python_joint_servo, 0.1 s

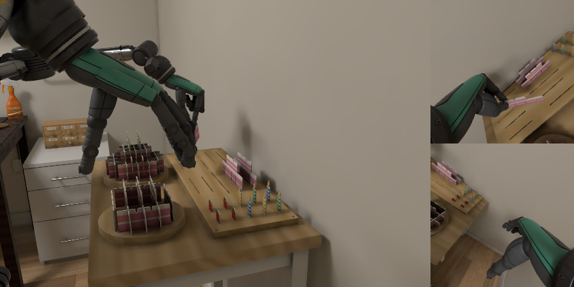R joints 67 64 -19 133 72 -107 49, 432 -244 214, 0 0 -100, 100 0 0, 96, tips 15 -12 123, 21 106 124, 4 106 125, -13 107 122, -28 104 102. L joints 119 62 -101 95 81 -55 27, 634 274 135, 8 -3 -100, -98 18 -8, 0, tips 14 -38 125, 18 -49 125, 7 -44 67, -10 -41 59, -21 -40 54. Torso joints 180. Base. Camera 399 -671 355, 29 92 -28, 95 -30 -1
right.servo_j([1.172, 1.112, -0.336, 2.322, 1.254, -1.874, 0.852])
right.gripper.move(0.096)
right.move_thumb(0.015, -0.012, 0.123)
right.move_index(0.021, 0.106, 0.124)
right.move_middle(0.004, 0.106, 0.125)
right.move_ring(-0.013, 0.107, 0.122)
right.move_little(-0.028, 0.104, 0.102)
left.servo_j([2.078, 1.076, -1.771, 1.655, 1.418, -0.953, 0.474])
left.gripper.move(0.000)
left.move_thumb(0.014, -0.038, 0.125)
left.move_index(0.018, -0.049, 0.125)
left.move_middle(0.007, -0.044, 0.067)
left.move_ring(-0.010, -0.041, 0.059)
left.move_little(-0.021, -0.040, 0.054)
torso.move(0.180)
base.move(0.000, 0.000, 0.000)

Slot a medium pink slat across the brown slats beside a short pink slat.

left.servo_j([2.058, 1.086, -1.716, 1.745, 1.540, -0.947, 0.312])
left.move_thumb(0.016, -0.048, 0.122)
left.move_index(0.018, -0.045, 0.124)
left.move_middle(0.007, -0.044, 0.064)
left.move_ring(-0.010, -0.041, 0.058)
left.move_little(-0.021, -0.041, 0.052)
